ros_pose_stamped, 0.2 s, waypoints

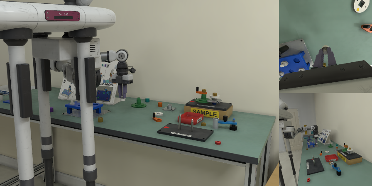R 566 99 115, 0 0 -100, 22 -97 0, 14. Base. Camera -621 -1086 500, 73 65 -21, 67 -75 1
pose: {position: {x: 0.5658, y: 0.0992, z: 0.1150}, orientation: {x: 0.994, y: 0.113, z: 0.002, w: 0.001}}
gripper: {position: 0.0136}
base: {forward: 0.0000, left: 0.0000, turn_left: 0.000}

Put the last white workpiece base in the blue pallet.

pose: {position: {x: 0.5407, y: 0.1433, z: 0.1170}, orientation: {x: 0.994, y: 0.113, z: 0.000, w: 0.000}}
gripper: {position: 0.0088}
base: {forward: -0.0003, left: 0.0001, turn_left: 0.000}
